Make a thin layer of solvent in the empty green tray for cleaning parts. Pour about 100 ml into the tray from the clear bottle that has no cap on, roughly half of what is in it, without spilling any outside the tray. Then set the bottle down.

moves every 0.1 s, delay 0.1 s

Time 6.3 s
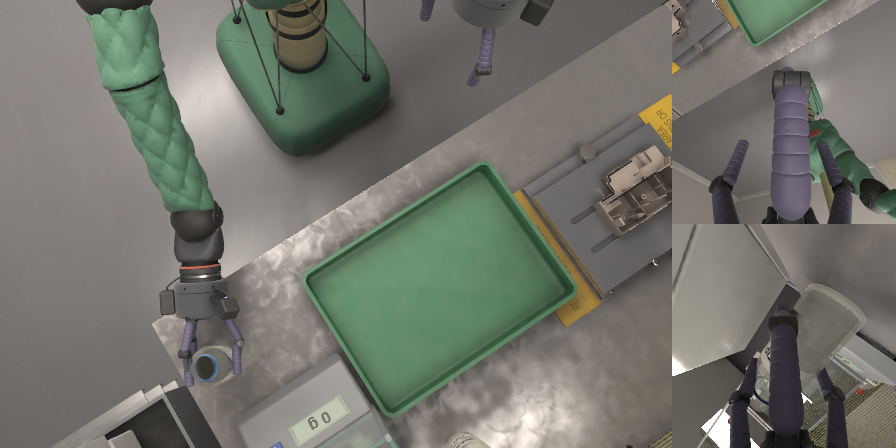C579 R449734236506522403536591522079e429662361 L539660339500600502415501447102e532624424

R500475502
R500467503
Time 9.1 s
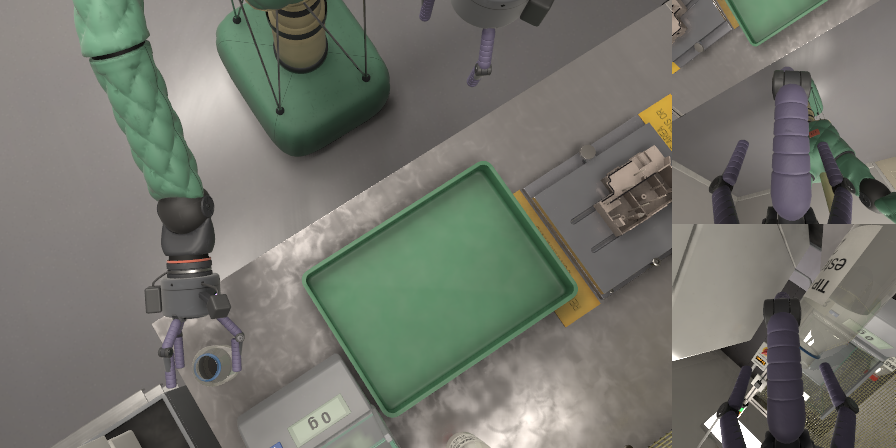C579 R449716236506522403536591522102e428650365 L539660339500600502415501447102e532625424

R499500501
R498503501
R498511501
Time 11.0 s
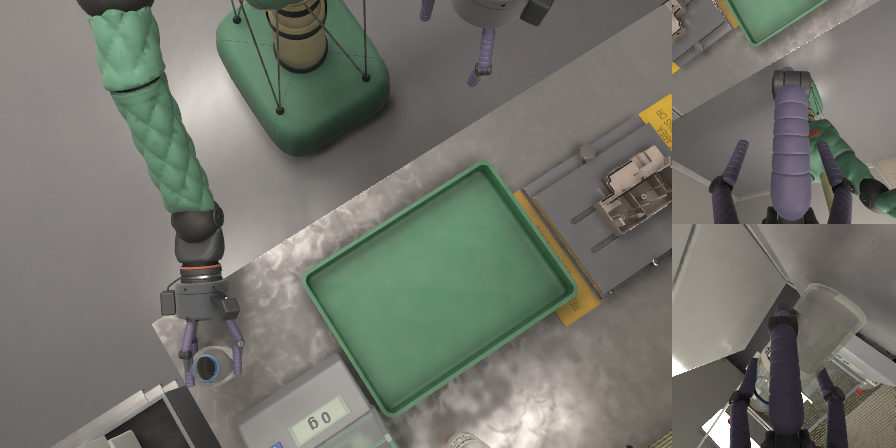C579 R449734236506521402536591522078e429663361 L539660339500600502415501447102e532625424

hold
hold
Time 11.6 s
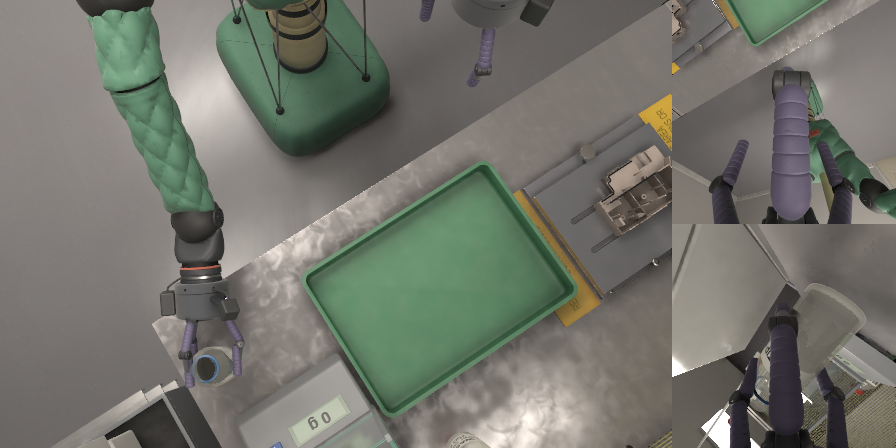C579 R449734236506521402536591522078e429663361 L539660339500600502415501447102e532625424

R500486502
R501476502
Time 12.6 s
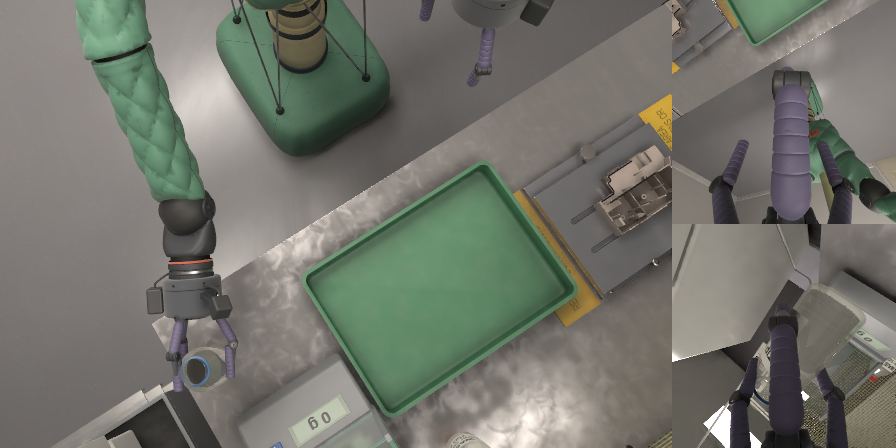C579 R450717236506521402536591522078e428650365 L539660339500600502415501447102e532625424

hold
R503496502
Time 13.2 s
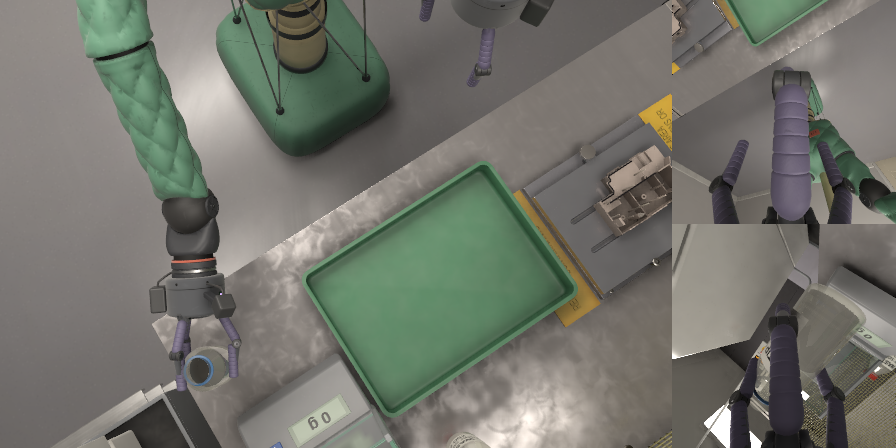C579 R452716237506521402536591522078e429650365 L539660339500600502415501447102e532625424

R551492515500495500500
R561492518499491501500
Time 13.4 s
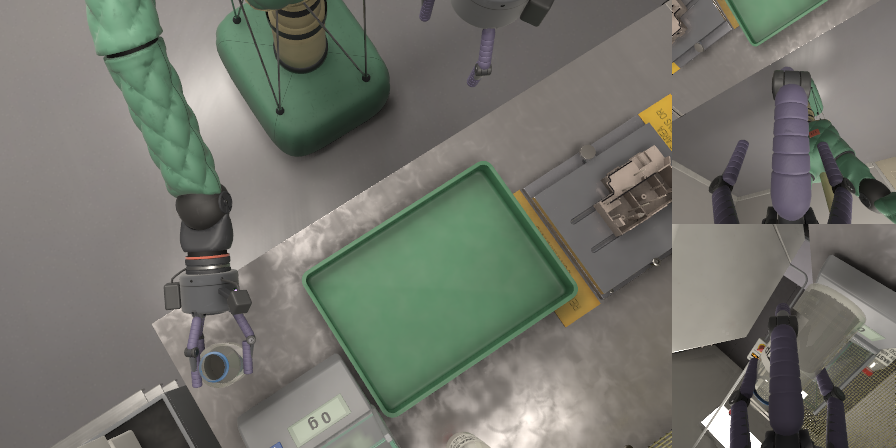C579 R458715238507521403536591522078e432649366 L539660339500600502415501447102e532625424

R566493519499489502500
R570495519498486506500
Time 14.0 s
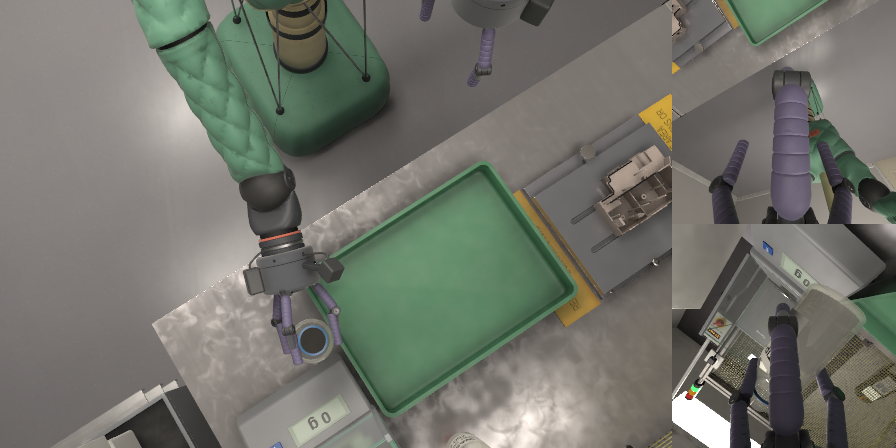C579 R492714247525521405521594527078e443647367 L539660339500600502415501447102e532625424

R549500514490486527500
R540501511489487528500
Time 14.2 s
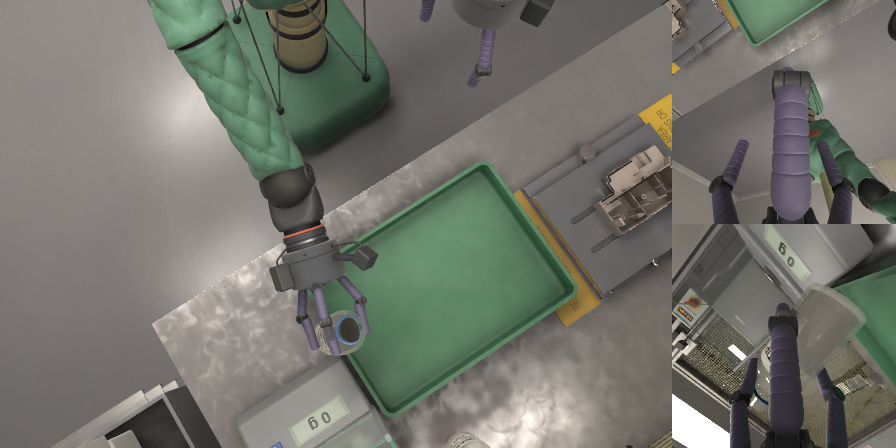C579 R503715249531521407505597524078e447648367 L539660339500600502415501447102e532625424

R534503510488488529500
R529504509488490529500
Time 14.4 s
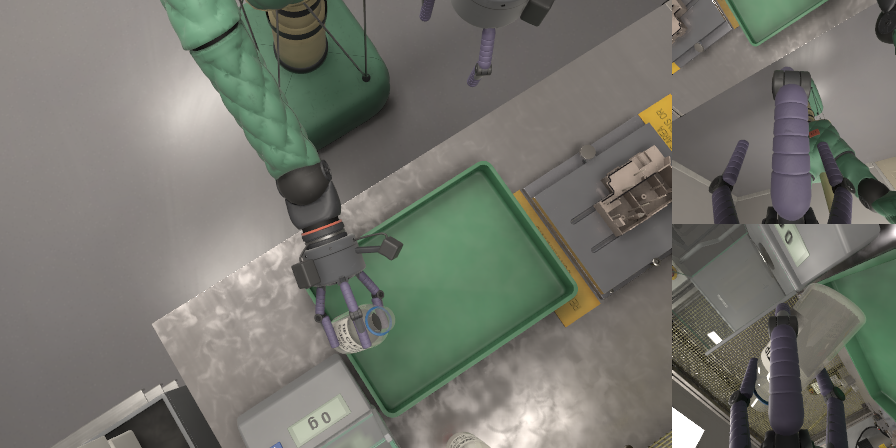C579 R510715251535521409486598517078e450649367 L539660339500600502415501447102e532625424

R525505509488491529500
R521508508488492529500
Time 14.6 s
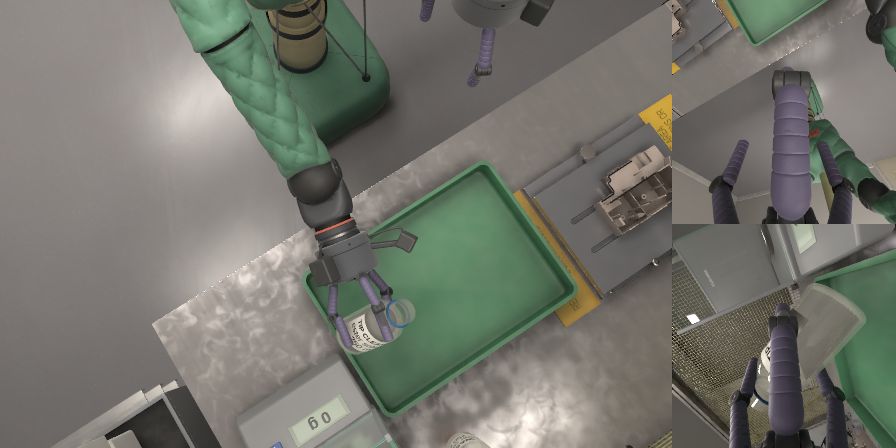C579 R515716252537520409468595508078e452650366 L539660339500600502415501447102e532625424

R516509506488492528500
R511510505488493526500
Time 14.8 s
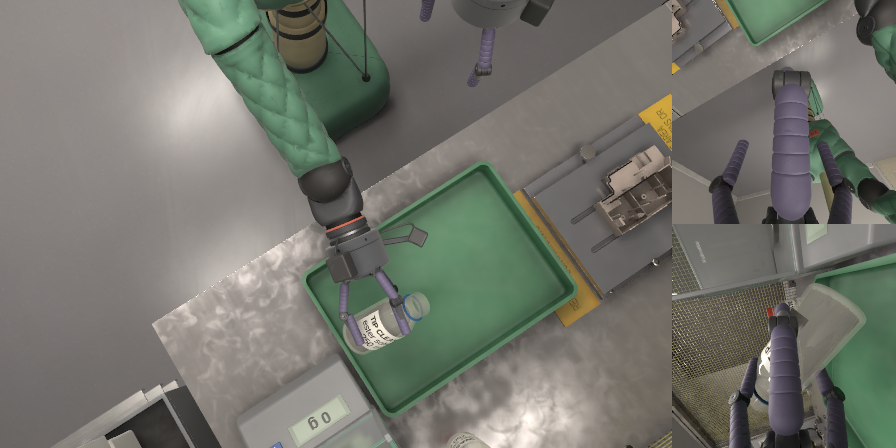C579 R519717253538521410452588500078e455651366 L539660339500600502415501447102e531625424

R506509504489494523500
R503508503491495519500
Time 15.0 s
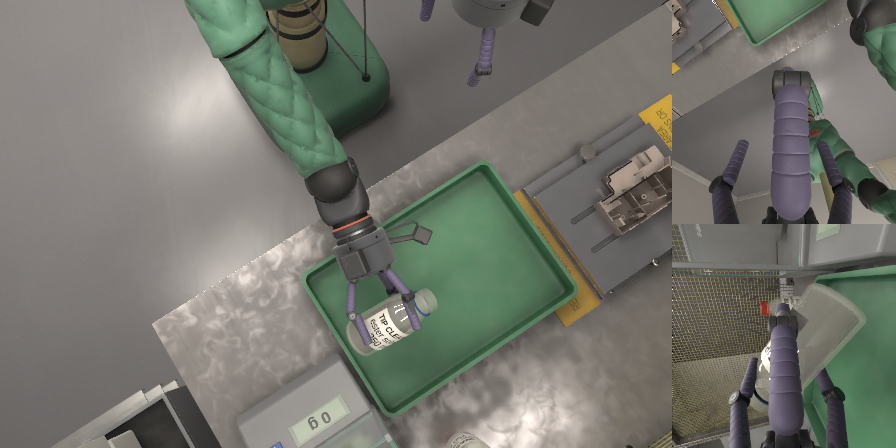C579 R521719254539521410439579491078e456653366 L539660339500600502415501447102e531625424

R501506503494496515500
R500504502496497510500
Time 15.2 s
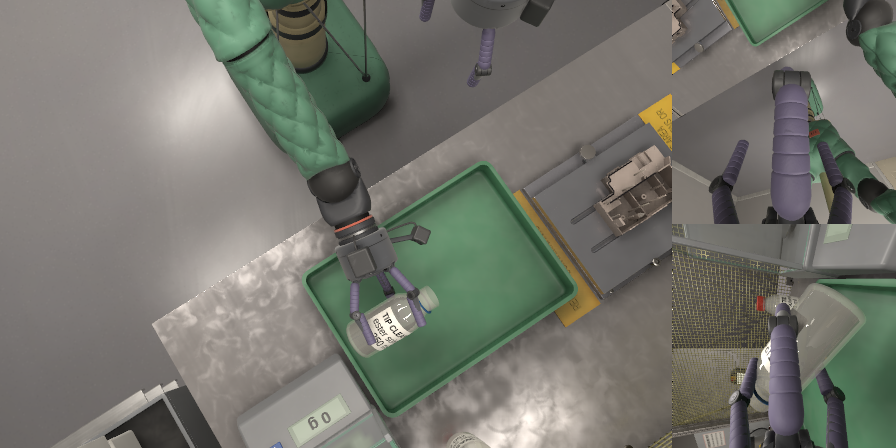C579 R522721254539520410430570485078e457655366 L539660339500600502415501447102e531625424

R499501502497498507500
hold
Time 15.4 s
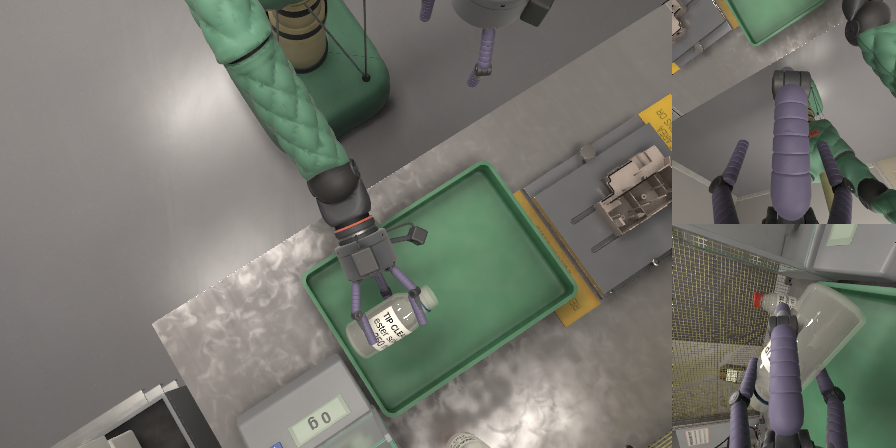C579 R522722254540520410425564482078e457655365 L539660339500600502415501447102e531625424

hold
hold
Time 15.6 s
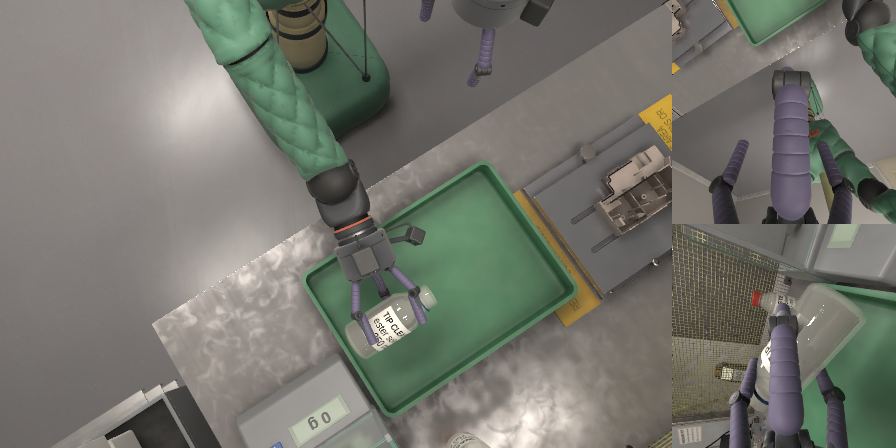C579 R522723254540520411424561480078e457656365 L539660339500600502415501447102e531625424

hold
hold
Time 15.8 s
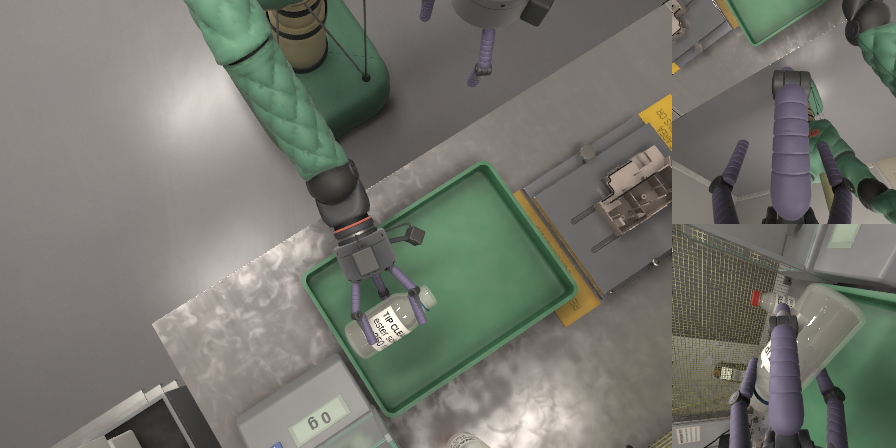C579 R522723254540520411423561480078e457656365 L539660339500600502415501447102e531625424

hold
hold
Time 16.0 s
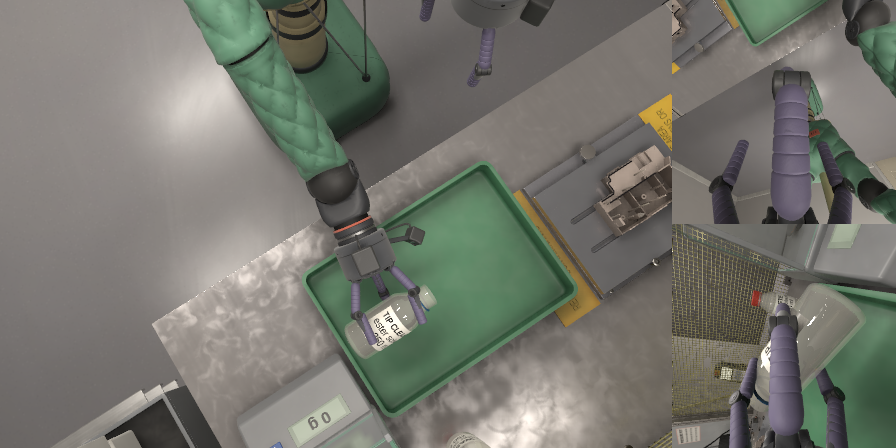C579 R522723254540520411423561480078e457655365 L539660339500600502415501447102e531625424

hold
R501498501498500503500
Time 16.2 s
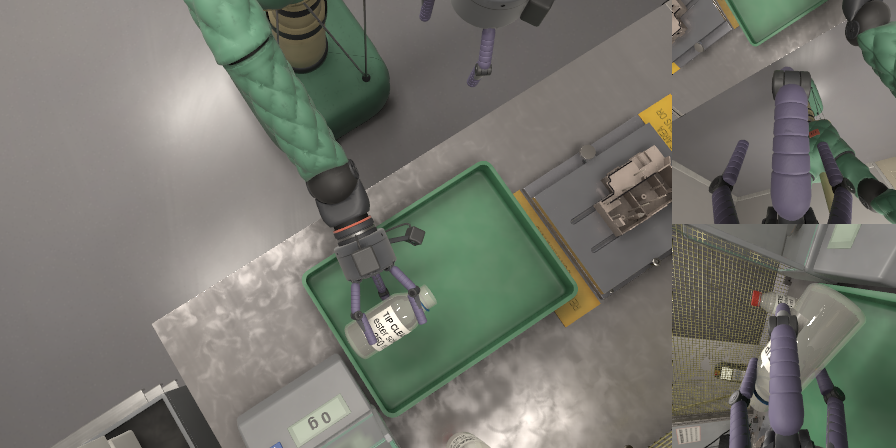C579 R522723254540520411424561480078e457655365 L539660339500600502415501447102e531625424

R501499501497499505500
R501500501496498507500
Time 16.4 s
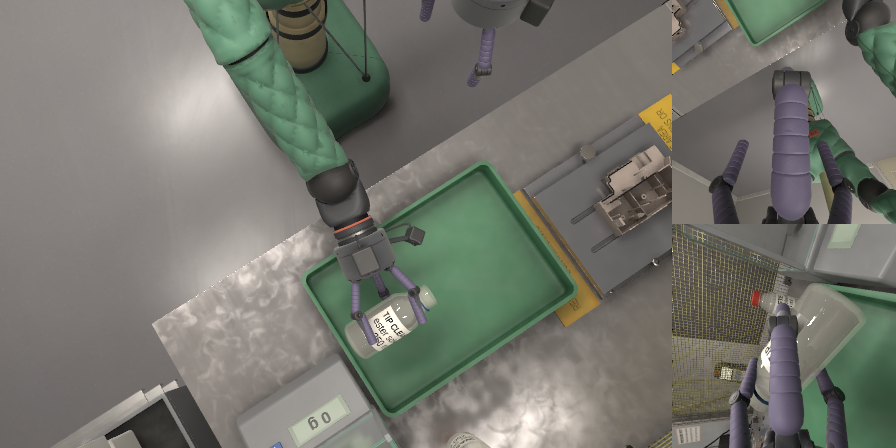C579 R522723254540520410423561480078e457656365 L539660339500600502415501447102e532625424

R500502501496498508500
R499504502496498509500
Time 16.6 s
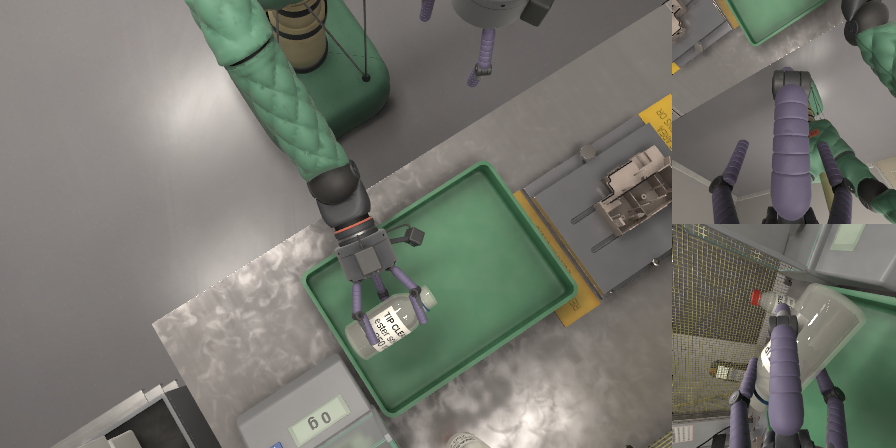C579 R522723254540520410421557478078e457656365 L539660339500600502415501447102e531625424

R500505502496498509500
R500504502496498508500
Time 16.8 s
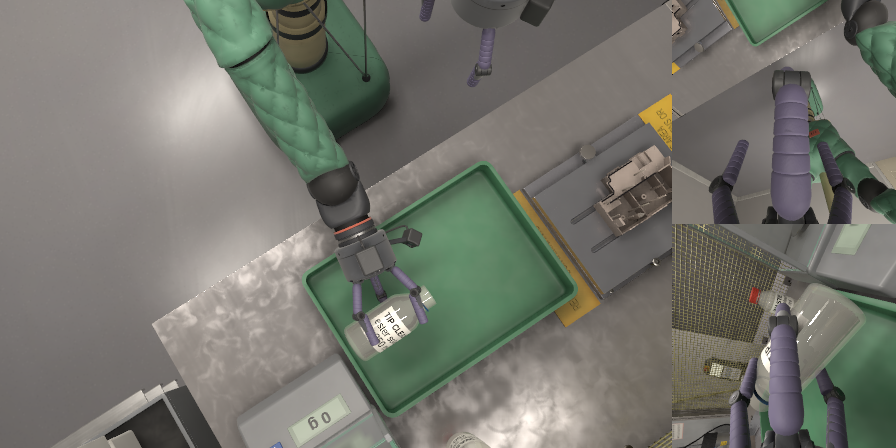C579 R522724254540520410418552475078e457657365 L539660339500600502415501447102e531625424

R500503502497499507500
R500501502497499506500
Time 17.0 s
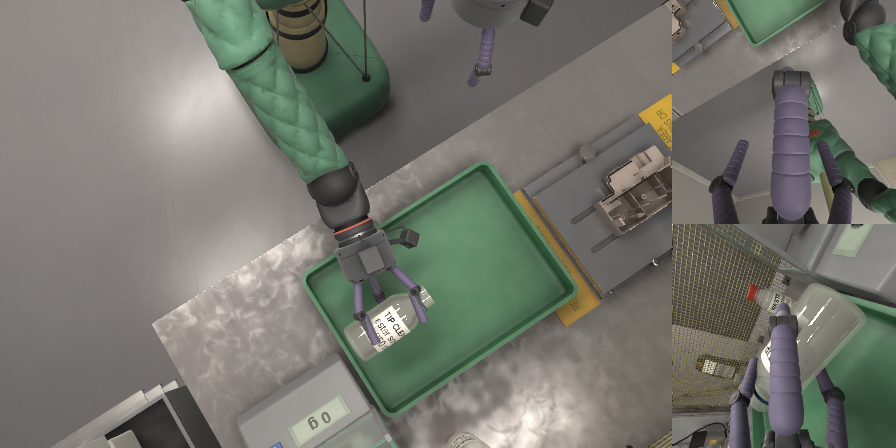C579 R522726254540520411416548473078e457658365 L539660339500600502415501447102e531625424

R500500502498499505500
R501499502498499504500
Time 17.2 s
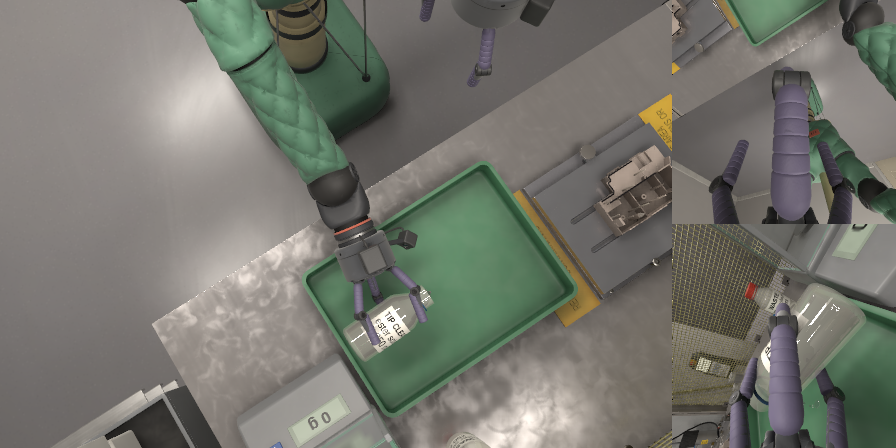C579 R522726254540520410415544472078e457658364 L539660339500600502415501447102e531625424

R500499502499499503500
R500499502499499503500
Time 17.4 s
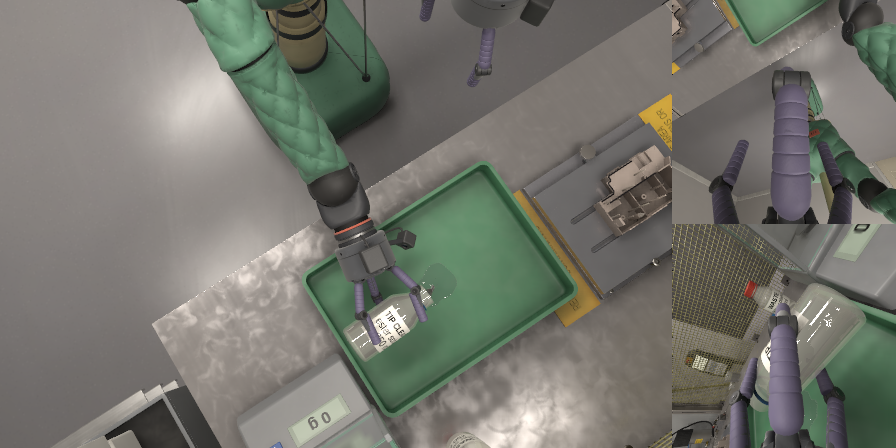C579 R522726254540520410414541471078e457658364 L539660339500600502415501447102e531625424

hold
R500497501498500502500
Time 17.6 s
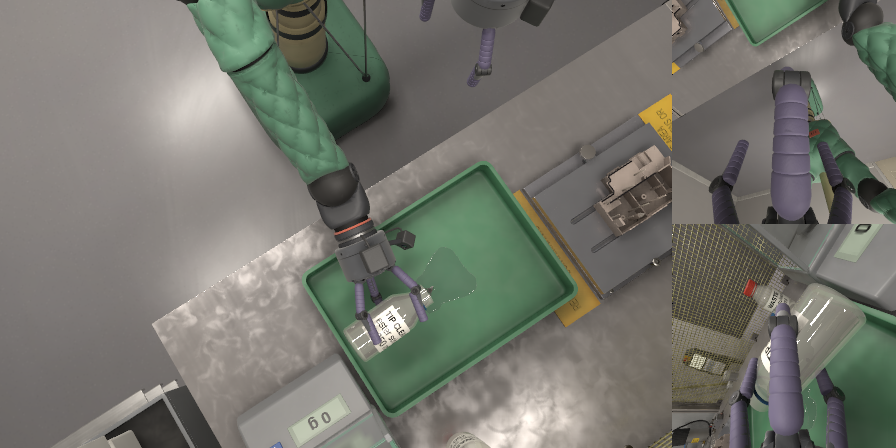C579 R522727254540520411413540470078e457658364 L539660339500600502415501447102e531625424

R500497501498500502500
R500497501498500503500
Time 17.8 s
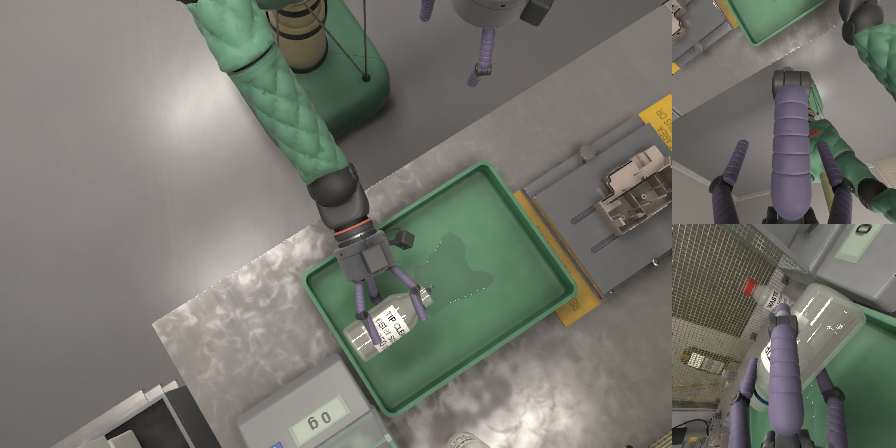C579 R522727254540520411413539470078e457658364 L539660339500600502415501447102e531625424

R500498502499499503500
hold
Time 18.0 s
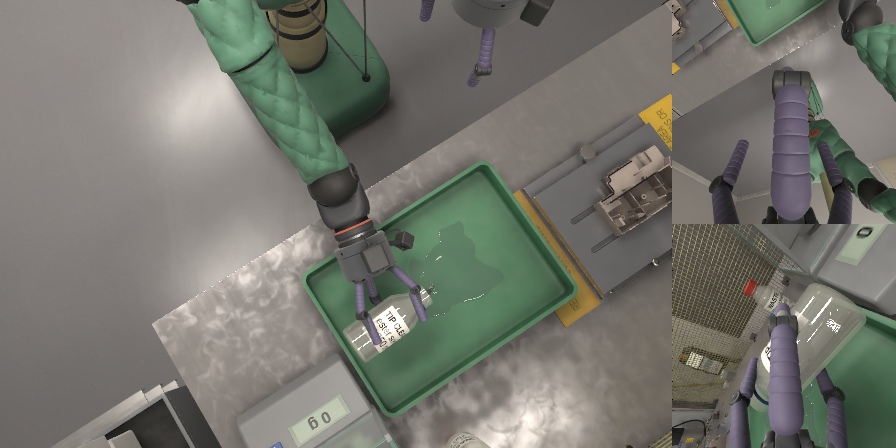C579 R522727254540520410412537469078e457659364 L539660339500600502415501447102e531625424

R500497502499499502500
hold
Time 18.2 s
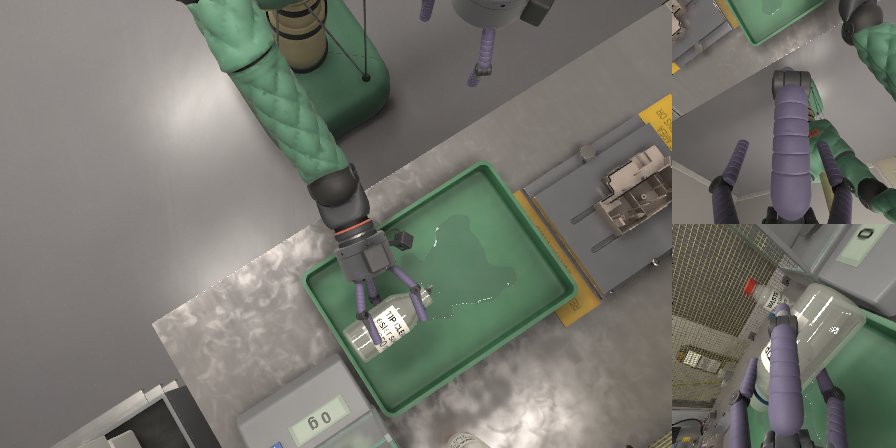C579 R522727254540520410412535469078e457659364 L539660339500600502415501447102e532625424

R500498502499500502500
R500498502499500502500
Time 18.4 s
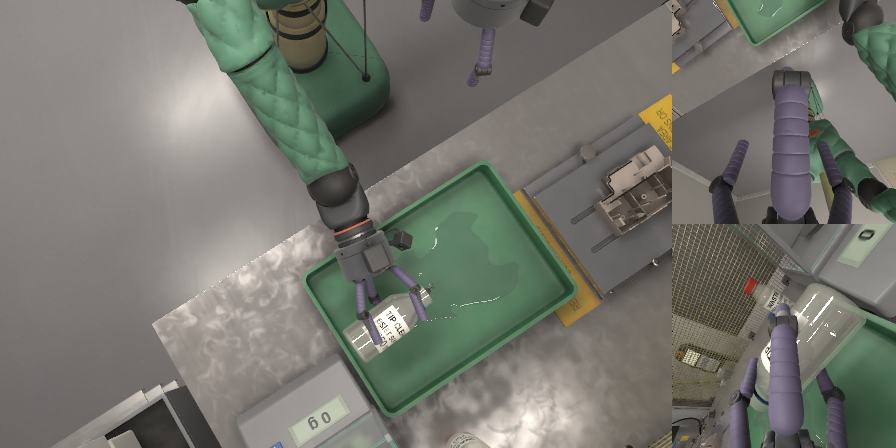C579 R522727254540520411412534468078e457658364 L539660339500600502415501447102e531625424

R501498502499500502500
hold
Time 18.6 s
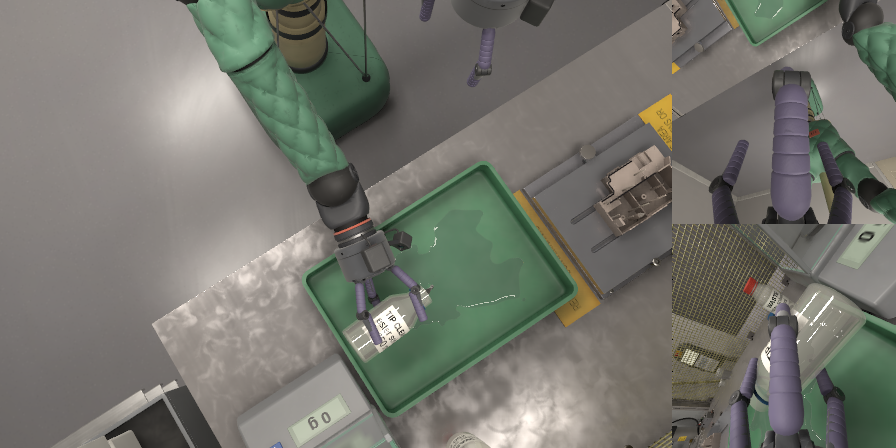C579 R522727254540520410411533468078e457659364 L539660339500600502415501447102e532625424

R501497502499500501500
R500497501499499501500
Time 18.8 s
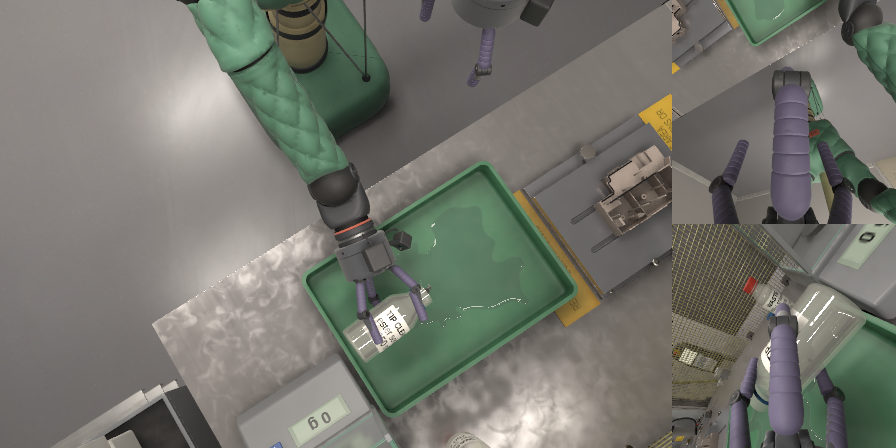C579 R522727254540520410411532468078e457659364 L539660339500600502415501447102e532625424

R500497501499499502500
hold
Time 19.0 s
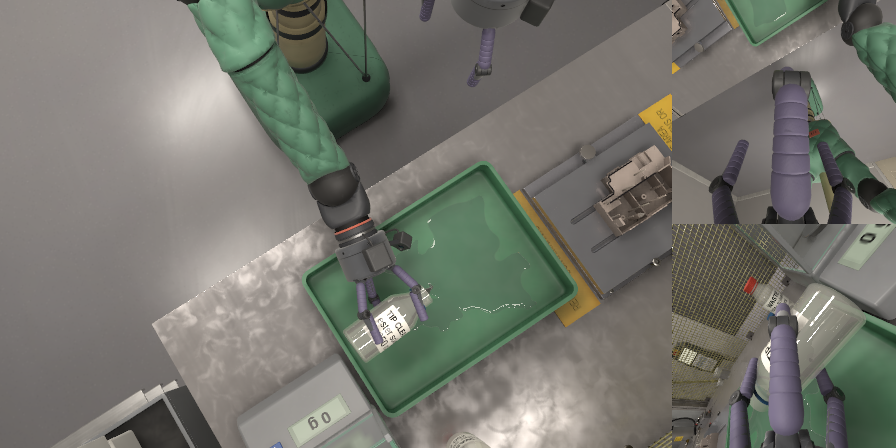C579 R522727254540520410411532468078e458659364 L539660339500600502415501447102e531625424

hold
hold
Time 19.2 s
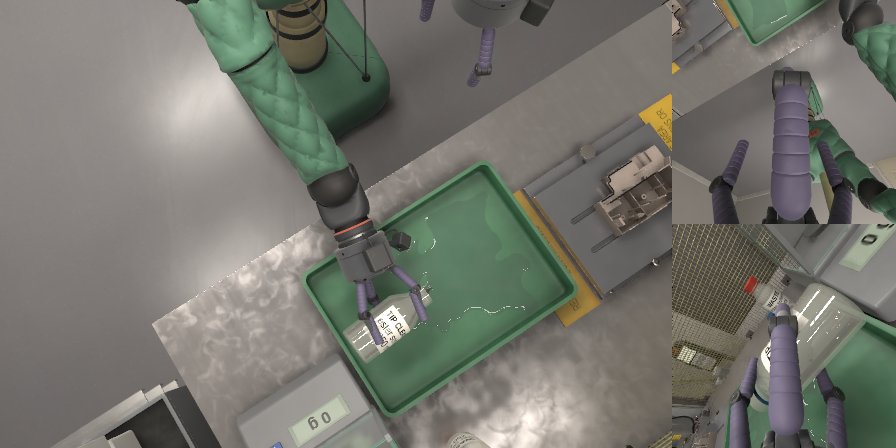C579 R522727254540520411411531467078e457659364 L539660339500600502415501447102e531625424

hold
hold
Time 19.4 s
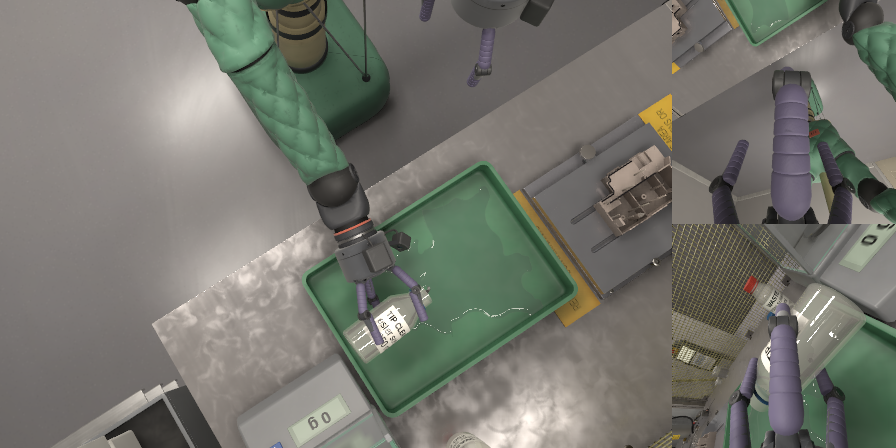C579 R522727254540520411411530467078e457659364 L539660339500600502415501447102e531625424

hold
hold
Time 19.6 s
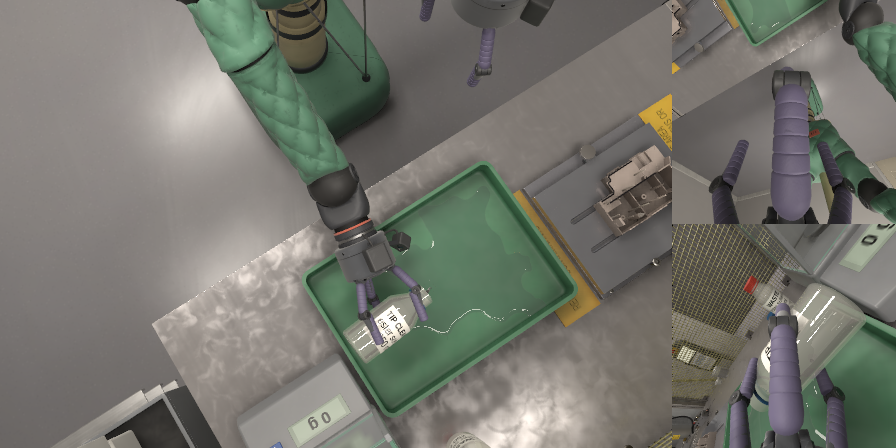C579 R522727254540520411411530467078e457659364 L539660339500600502415501447102e532625424

hold
R500498502501501497500
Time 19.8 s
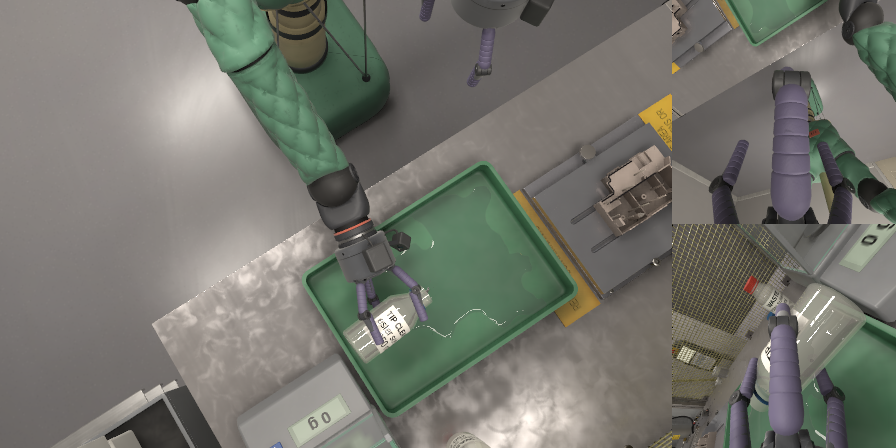C579 R522727254540520411411530467078e457659364 L539660339500600502415501447102e531625424

R500498502503502494500
R500497502504502490500
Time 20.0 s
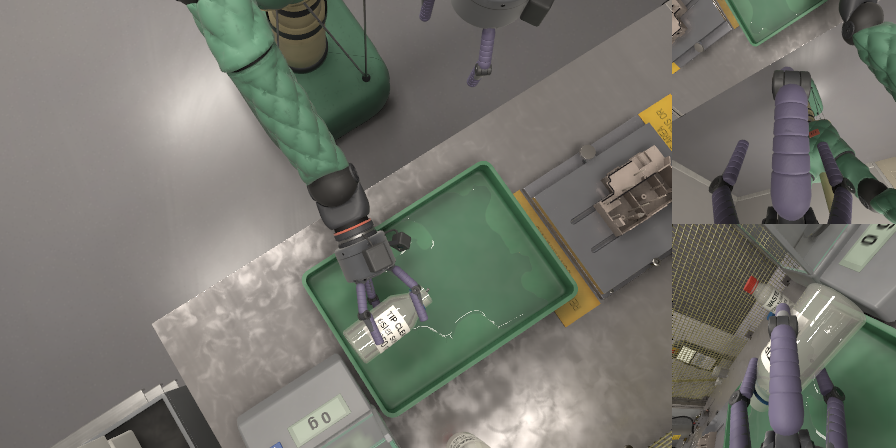C579 R522727254540520411411531467078e457659364 L539660339500600502415501447102e531625424

R500495502505503489500
R500493501504502489500
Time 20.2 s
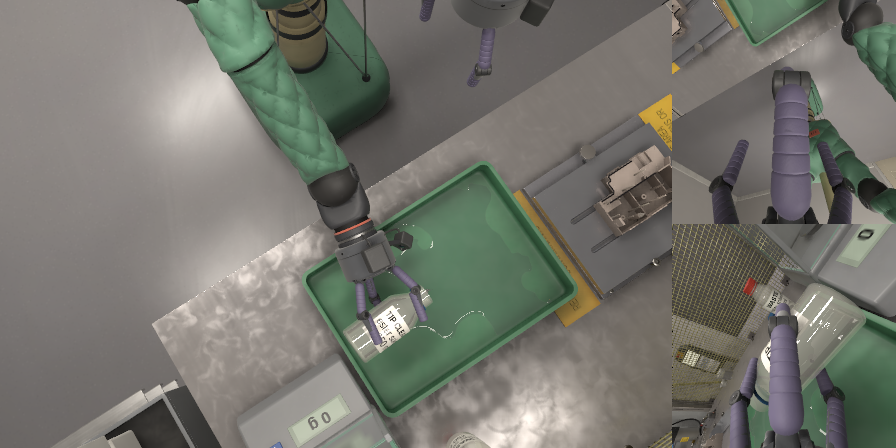C579 R522727254540520410413539470078e457658364 L539660339500600502415501447102e531625424

R500492501504502491500
R500493502
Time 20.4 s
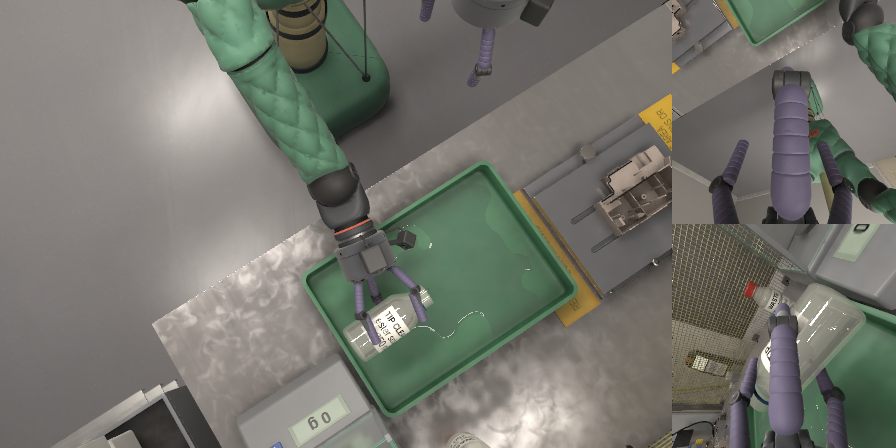C579 R522726254540520410415545472078e457658364 L539660339500600502415501447102e531625424

hold
hold
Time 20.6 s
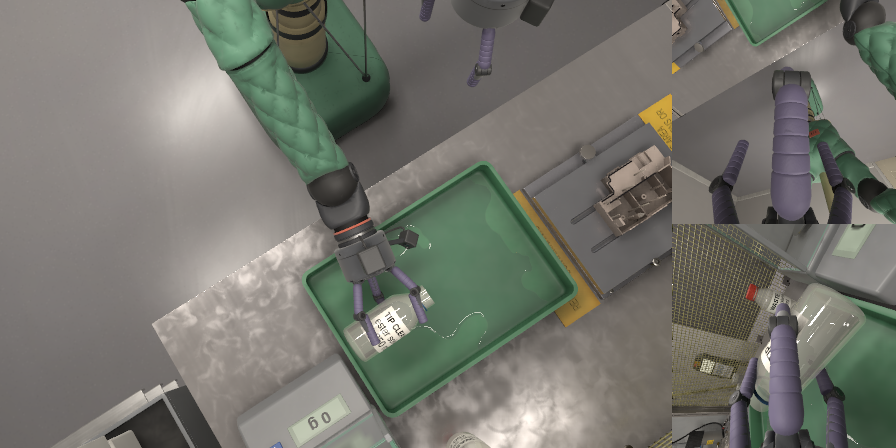C579 R522725254540520410416548474078e457658365 L539660339500600502415501447102e531625424

hold
R500497501
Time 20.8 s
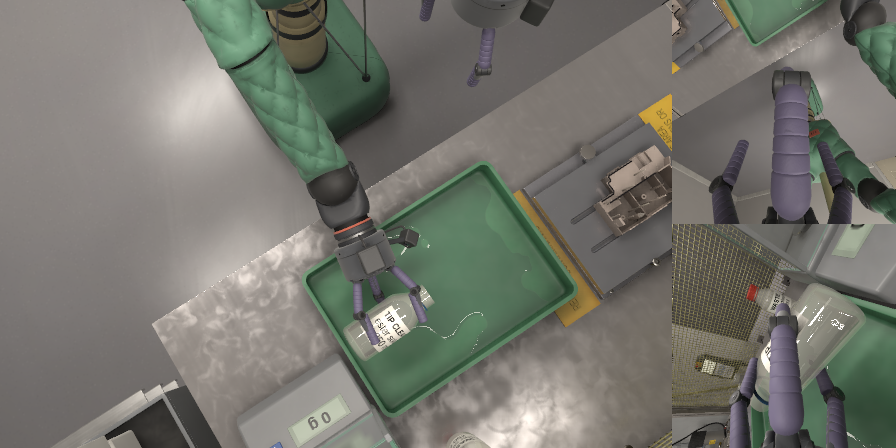C579 R522725254540520411416548474078e457657365 L539660339500600502415501447102e531625424

hold
hold
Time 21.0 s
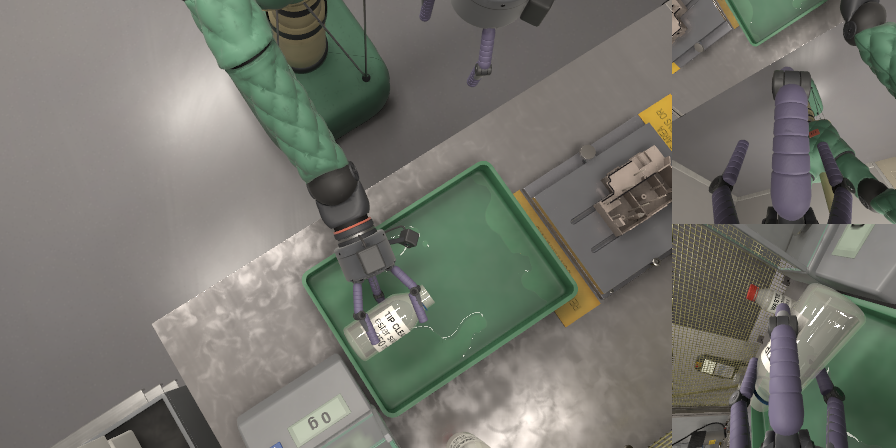C579 R522725254540520411416548474078e457657365 L539660339500600502415501447102e531625424

hold
hold
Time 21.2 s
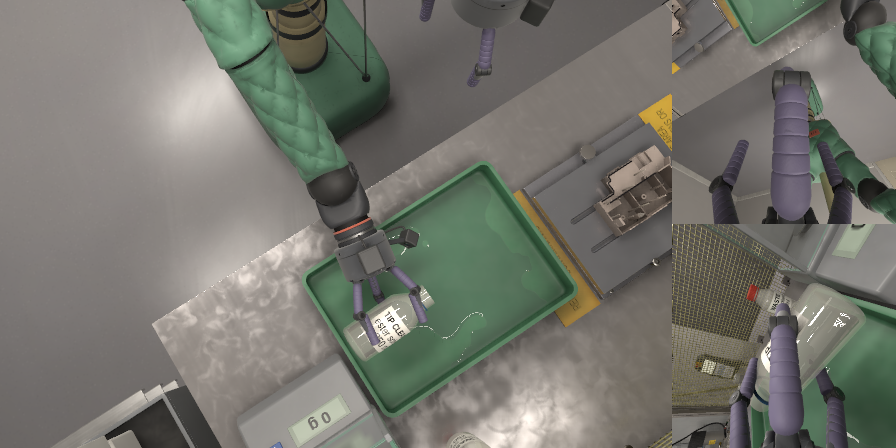C579 R522725254540520411416548474078e457657365 L539660339500600502415501447102e531625424

hold
hold
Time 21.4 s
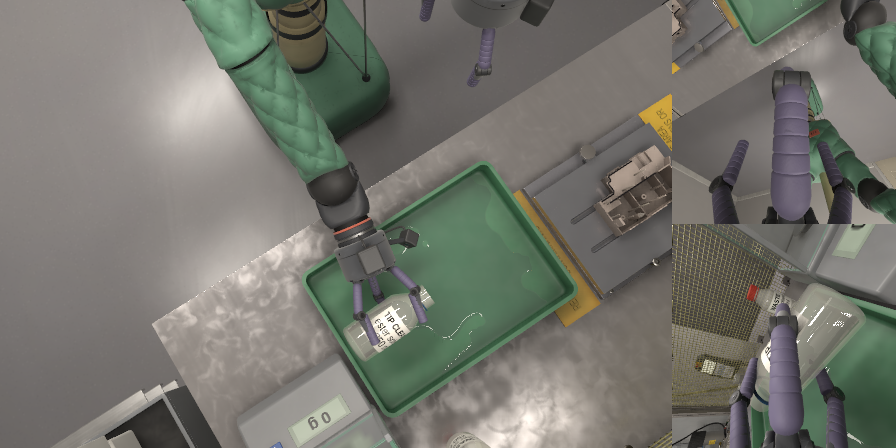C579 R522725254540520411416548474078e457657365 L539660339500600502415501447102e531625424

hold
hold
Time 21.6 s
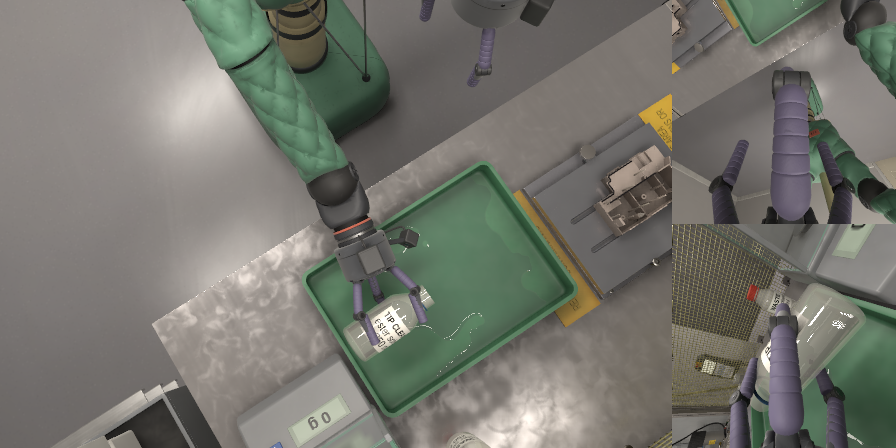C579 R522725254540520411416548474078e457657365 L539660339500600502415501447102e531625424

R500497502501501497500
R500495501502502494500
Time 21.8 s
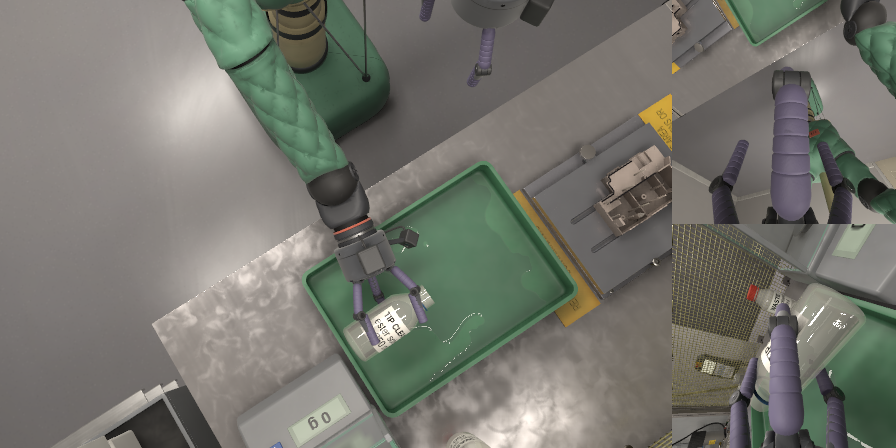C579 R522725254540520411416548474078e457657365 L539660339500600502415501447102e531625424

R500491501505503488500
R499487501508504482500
